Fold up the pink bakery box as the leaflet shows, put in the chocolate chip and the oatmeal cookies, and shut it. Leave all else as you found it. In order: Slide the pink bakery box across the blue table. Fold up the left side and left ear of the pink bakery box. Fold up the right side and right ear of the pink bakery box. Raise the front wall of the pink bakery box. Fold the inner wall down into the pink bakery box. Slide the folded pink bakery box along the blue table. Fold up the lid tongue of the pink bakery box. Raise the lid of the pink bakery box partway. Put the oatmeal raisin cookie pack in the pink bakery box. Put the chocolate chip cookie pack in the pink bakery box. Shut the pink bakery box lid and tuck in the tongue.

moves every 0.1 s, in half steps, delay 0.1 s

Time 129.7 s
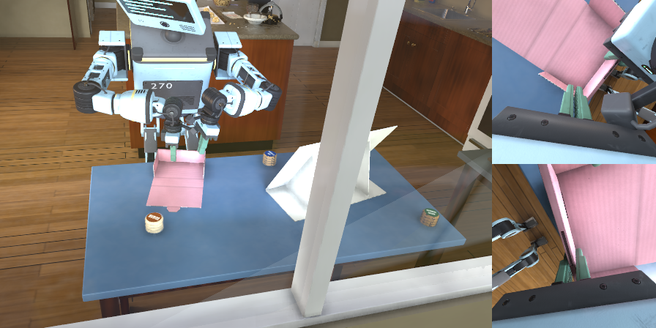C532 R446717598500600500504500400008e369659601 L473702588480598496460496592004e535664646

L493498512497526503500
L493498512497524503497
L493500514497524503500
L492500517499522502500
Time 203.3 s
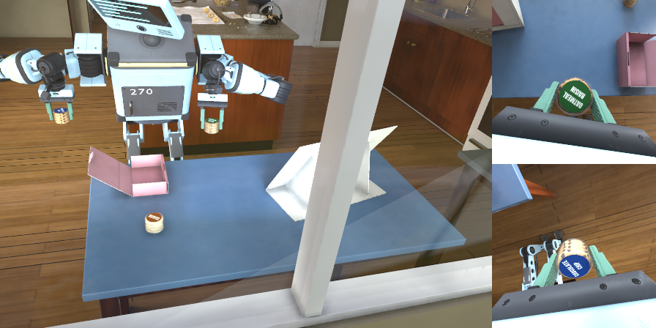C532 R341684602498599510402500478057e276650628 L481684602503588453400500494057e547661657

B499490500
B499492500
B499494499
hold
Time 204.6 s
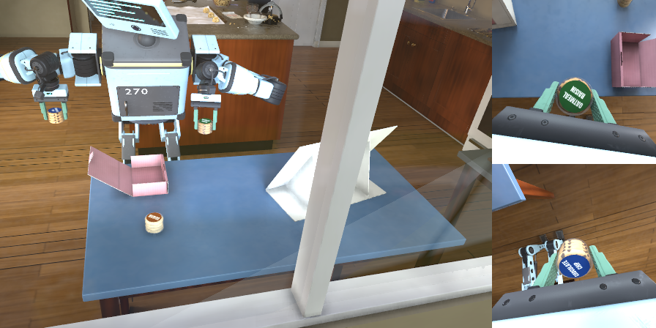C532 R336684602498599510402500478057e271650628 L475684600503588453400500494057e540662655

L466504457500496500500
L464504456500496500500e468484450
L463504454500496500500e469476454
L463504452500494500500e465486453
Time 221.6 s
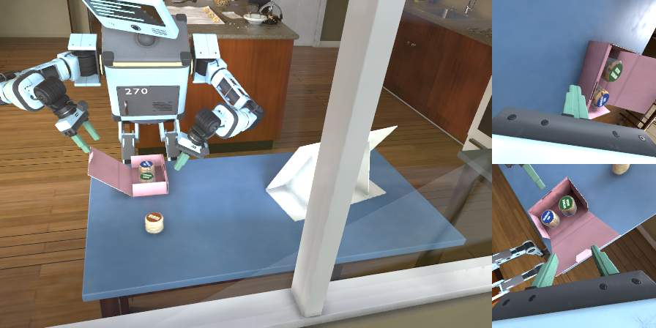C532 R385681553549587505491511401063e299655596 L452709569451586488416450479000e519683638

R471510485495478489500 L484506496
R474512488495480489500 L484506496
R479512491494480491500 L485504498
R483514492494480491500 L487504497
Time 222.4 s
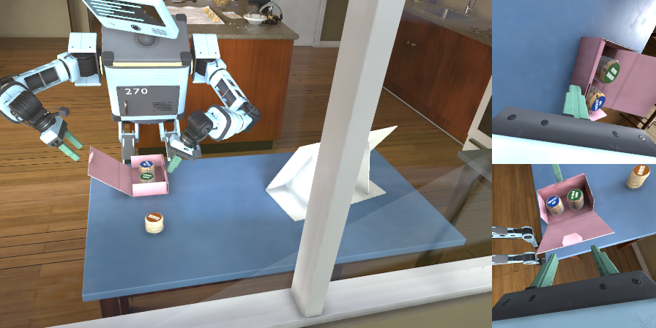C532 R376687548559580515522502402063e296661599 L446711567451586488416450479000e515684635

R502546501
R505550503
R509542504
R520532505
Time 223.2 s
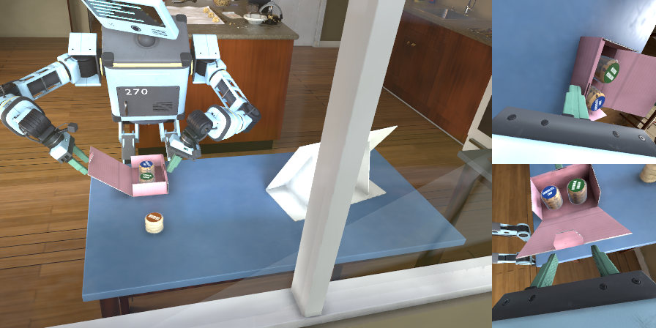C532 R381701550559579516526501403063e298666598 L446711567451586488416450479000e515684635

hold
hold
R505494503
R507486504
R512482505
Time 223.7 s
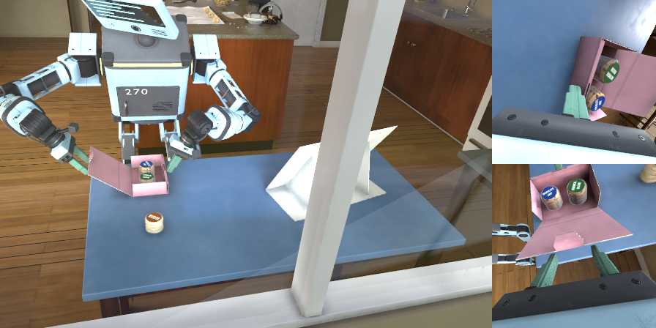C532 R381700550559579516525501403063e298666598 L446711567451586488416450479000e515684635

R512480505500502500500
R512482507
R514482505
R516482506
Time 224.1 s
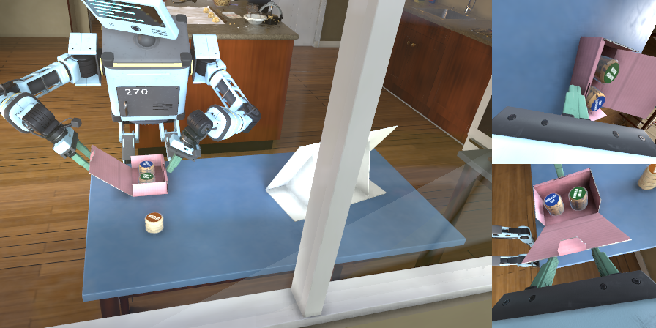C532 R384696551559579515524501403063e298665598 L446711567451586488416450479000e515684635

R518480506
R520478507
R522478507
R526480506e512488491
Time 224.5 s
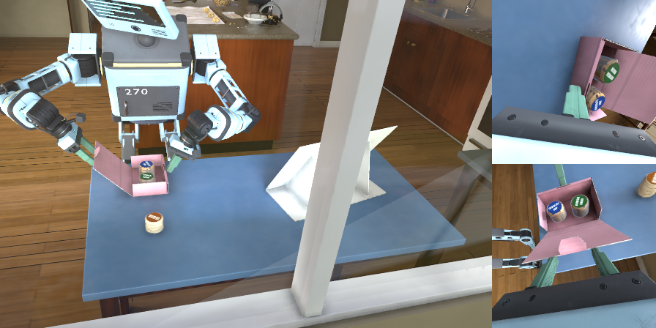C532 R387692552559579516525501403063e300664596 L446711567451586488416450479000e515684635

R529482507e512488491
R529484507
R529488507
R531488506498500501500
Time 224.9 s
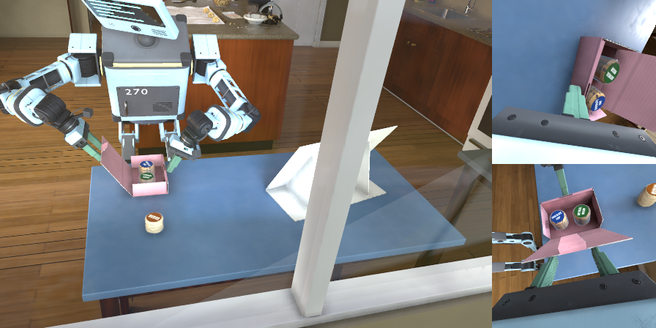C532 R393688554559579516525501403063e303662594 L446711567451586488416450479000e515684635

R533490508499500502500
R533492508499500502500
R533492508499500502500
R533494508
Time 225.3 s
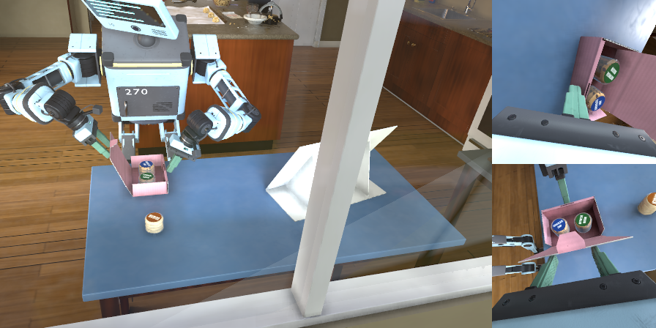C532 R400686555558580515525500403063e308661591 L446711567451586488416450479000e515684635

R534498510499500502500
R532502510499500504500
R532502510499500504500
R534504510499500504500e526490489
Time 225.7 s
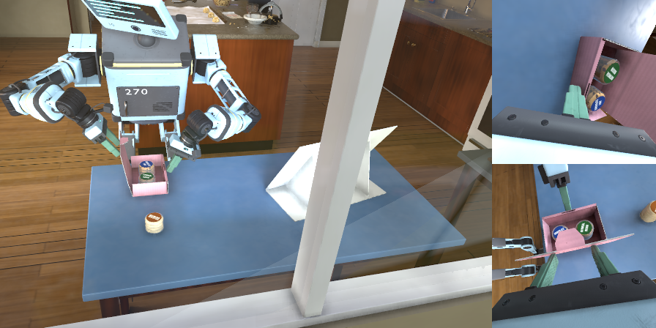C532 R407685557556581514525500403063e313661589 L446711567451586488416450479000e515684635

R534506510500500506500
R533504508500500506500
R532506510497500505500
R532506510497500505500
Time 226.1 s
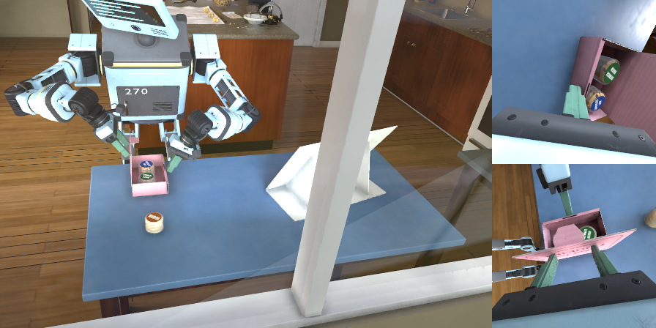C532 R414687559553584514525501403063e319659586 L446711567451586488416450479000e515684635

R529508509498500507500
R529510509498500509500
R529510507498502509500
R527512507498500509500
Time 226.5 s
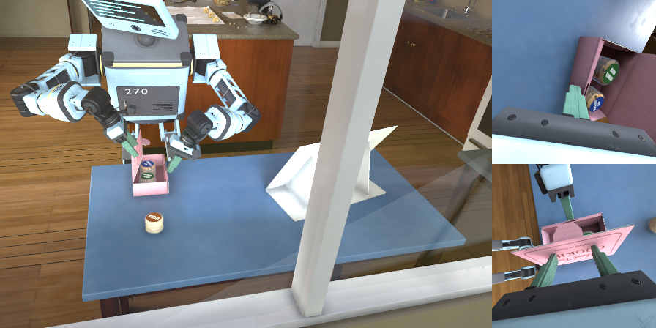C532 R421688561549587513525500403063e325658584 L446711567451586488416450479000e515684635

R527512507498500509500
R525512508496500509500
R523512508496500507500
R520516505498500507500
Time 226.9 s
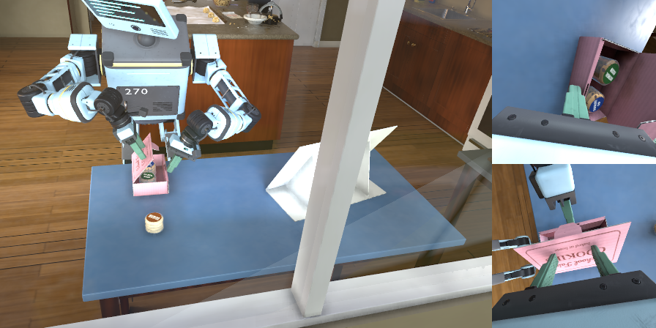C532 R426690562543589511525500403063e332657583 L446711567451587488416450479000e515684635

R517518502500500508500
R515516500498500509500
R513514501498500507500
R509514502498500507500
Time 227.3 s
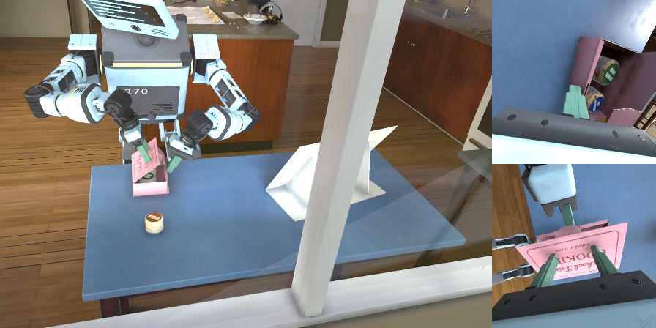C532 R430694563537592510525500403063e338657582 L446711567451586488416450479000e515684635

R506512500498500507500e512492499
hold
hold
R500502500
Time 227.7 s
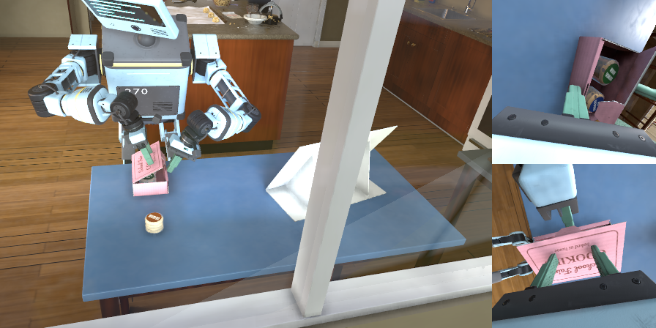C532 R432696563533594508525500403064e340656582 L446711567451586488416450479000e515684635

hold
hold
R500500500
L502498499
R500504500 L504494499500498500500
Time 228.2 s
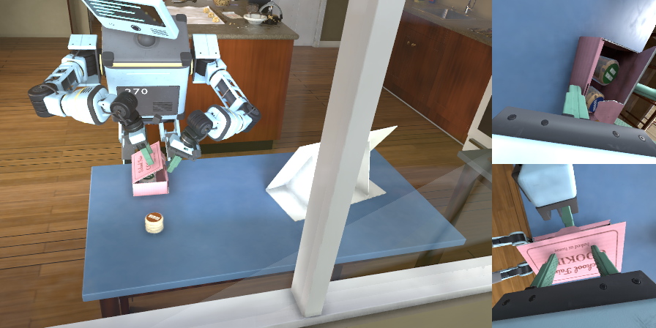C532 R432696563533594508525500403063e340656582 L446711567451586488416450479000e515684635

R502506501 L506490500
R502508501 L506488500
R504508501 L506486500502500499500
R504510499 L504484501
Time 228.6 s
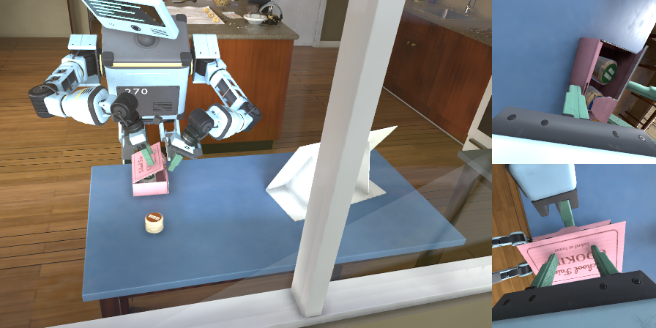C532 R432697563533594508525500403063e341657582 L447709567451586487416450478000e516683635

R504510499 L502482499
R504508499 L500484500
R504508501 L498486501
R502506501 L498488501
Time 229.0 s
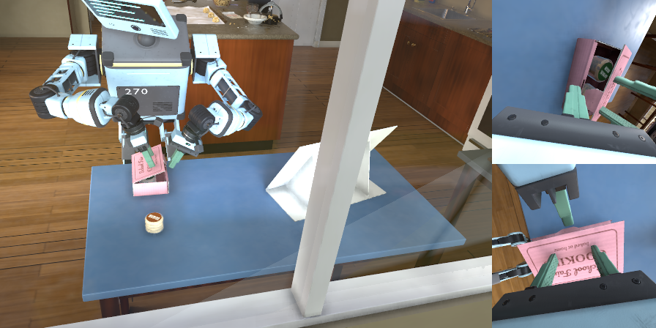C532 R433699563533594508525500403064e341658582 L448705567452587488416450478000e516682634

R502504501 L498490499
hold
hold
hold
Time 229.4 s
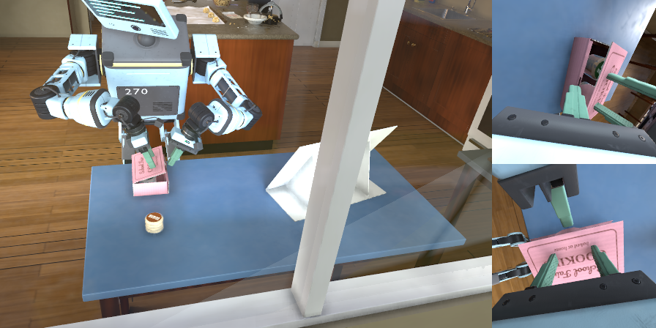C532 R433700563533594508525500403063e342658582 L447704567452587488416450478000e516681634

hold
L498502501
L496502499498500499500
L493502498
L494502500
L494504500
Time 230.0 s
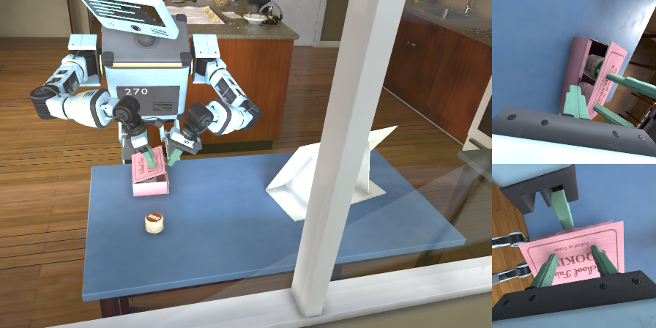C532 R433700563533594508525500403063e342658582 L447704567452587487416450479000e515681634

hold
L498502501
hold
hold
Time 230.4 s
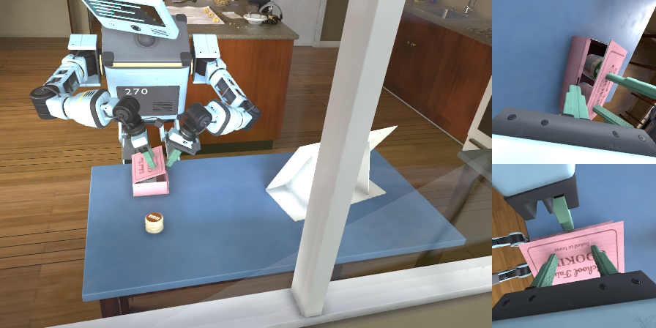C532 R433700563533594508525500403063e342658582 L446704567452587487416450479000e515681633

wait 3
R500502500 L500502500
R502504499 L500504500
L500504500
R501502498 L500504500
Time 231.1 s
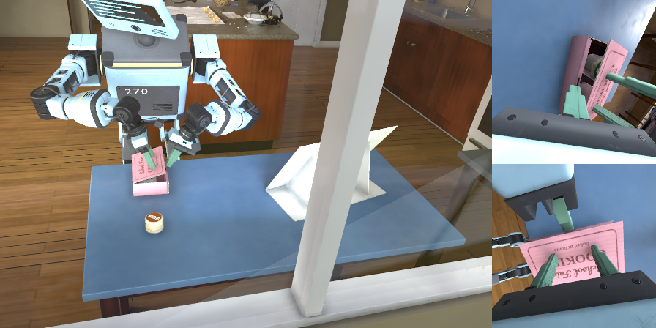C532 R433700563533594508525500403064e342658582 L446705567452587487416450479000e515682634

L500504500
R499502498 L500504500
R500504500 L500504500
L500504500
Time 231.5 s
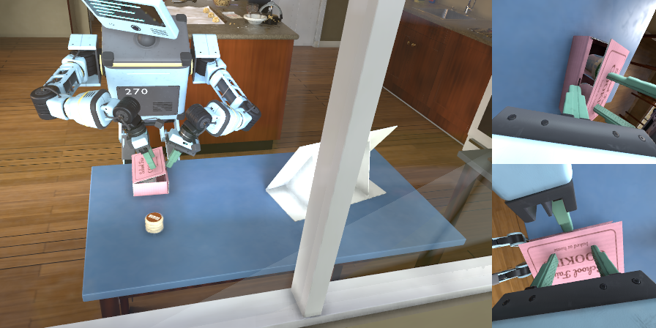C532 R433700563533594508525500403064e342658582 L446706567452587487416450479000e515682634

L500504500501500502500
R500502500 L498502501
hold
R500502500 L498500501
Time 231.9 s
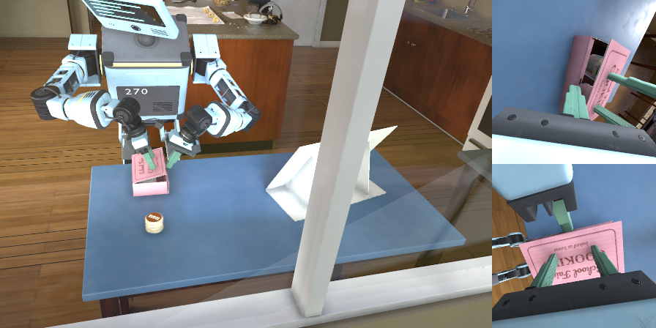C532 R433701563533594508525500403063e342658582 L446706567451586487416450478000e515682634

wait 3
R500502500
hold
R501504502
hold
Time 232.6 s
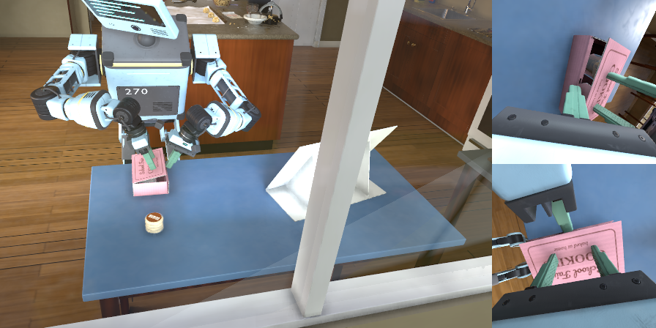C532 R433701563533594508525500403063e342659582 L445706567451586487416450478000e515682634

hold
R502502499
R502504499
R502504501
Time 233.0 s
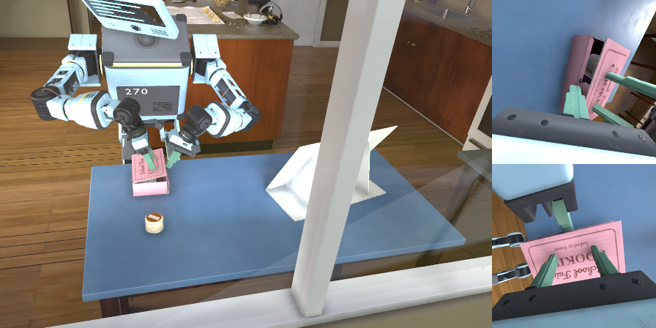C532 R433702563533594508525500403064e342659582 L445706567451586487416450479000e515682634

hold
R501502502
hold
R500502500
hold
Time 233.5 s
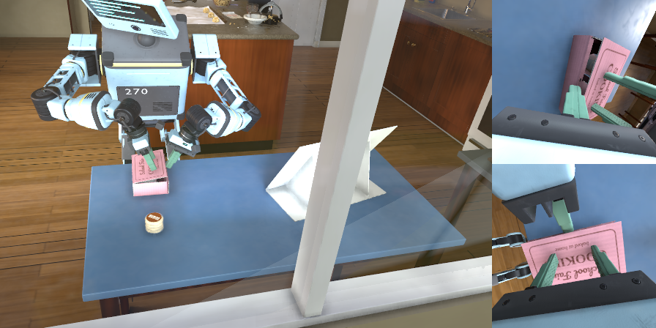C532 R434702564533594508525500403063e342659582 L445706567451586487416450479000e515682634

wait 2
R500502500 L502500499
L504500501
R500504500 L507498502
L507498502
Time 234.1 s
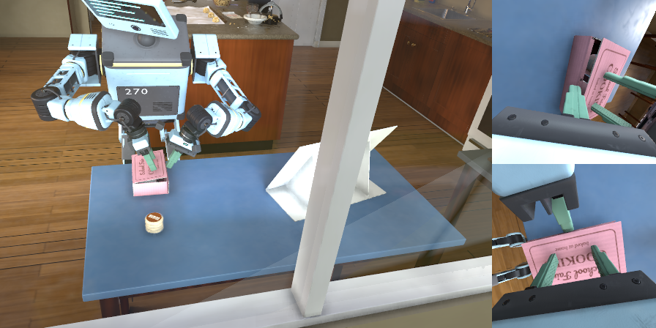C532 R434702564533594508525500403063e342659582 L446706567451586487416450479000e515682634

R500504500 L509498502
R499504498 L509498502
R499506498 L507496502
L507494502
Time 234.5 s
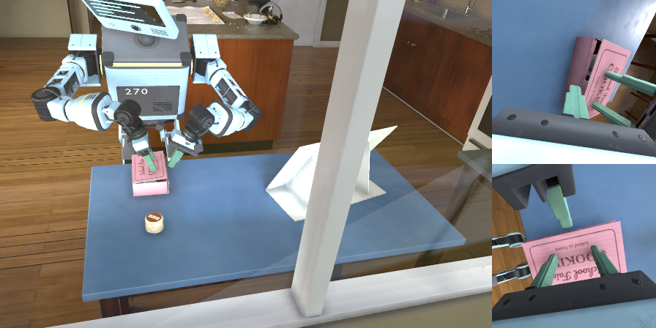C532 R434703564533594508525500403064e342660582 L448706568451586487416450478000e516682635

R499504498 L506492500
R499504498 L506492500
R500504500 L506494500
R500504500 L506492500
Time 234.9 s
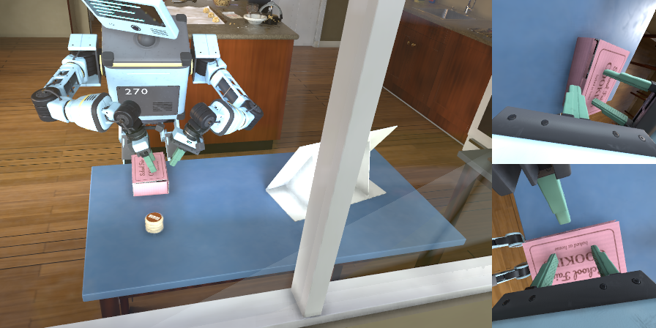C532 R434704563533594508525500403064e342660582 L449704568451586487416450478000e517682635

R500506500 L505492503
L503492503
R500504500 L503494503
R500506500 L504492501
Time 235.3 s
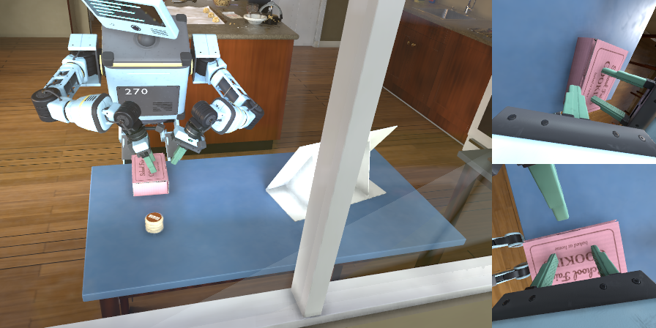C532 R434704563533594508525500403064e342660582 L450702569451586487416450479000e518681636

hold
hold
L499500498
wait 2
R500490500
